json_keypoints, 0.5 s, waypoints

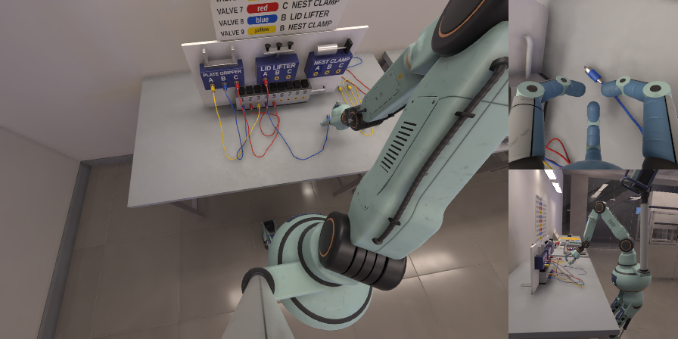R 459 -219 46, 59 -14 -79, -77 19 -61, 24, tips 0 -20 133, 17 10 133, -17 10 132. Base. Head -9 68. Camera 28 201 661, 37 -6 -93, -16 -99 0
{"arm": {"points": [388.0, -202.9, 141.1, 476.2, -223.5, 59.3, 442.3, -215.1, 32.5], "thumb": [0.0, -20.0, 133.0], "index": [17.3, 9.8, 132.5], "middle": [-17.3, 10.3, 132.4]}, "base": [0.0, 0.0, 0.000], "head": [-0.160, 1.189]}

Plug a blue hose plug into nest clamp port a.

{"arm": {"points": [406.2, -208.5, 108.4, 494.1, -230.7, 26.8, 460.2, -221.9, -0.1], "index": [16.8, 9.3, 132.6], "middle": [-17.1, 10.3, 132.3]}}
